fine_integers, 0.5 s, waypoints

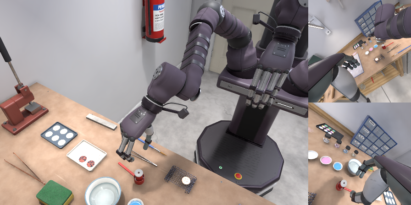R 844 -251 131, 8 -5 -100, 96 -25 9, 45, tips 15 12 140, 24 72 141, 7 72 140, -9 32 70, -23 32 63. L 564 -7 295, 0 0 -100, -100 0 0, 114, tips 15 24 137, 21 -109 141, 4 -109 141, -13 -110 136, -28 -111 118. Camera 1172 20 719, -62 -40 -67, -54 84 0
84359,-25138,13075,24184,18597,523,4533,1525,1181,13950,2368,7224,14059,664,7203,14024,-858,3249,6995,-2261,3184,6269,56446,-714,29535,22208,-22205,-21,11420,1505,2438,13741,2105,-10923,14063,400,-10932,14050,-1255,-11000,13594,-2806,-11108,11814

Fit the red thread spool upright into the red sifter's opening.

78758,-27661,17073,24193,18616,497,4556,1531,1189,13952,2420,7162,14063,667,7199,14017,-857,3248,7005,-2260,3184,6278,56448,-709,29545,22213,-22204,7,11420,1505,2438,13741,2105,-10923,14063,400,-10932,14050,-1255,-11000,13594,-2806,-11108,11814
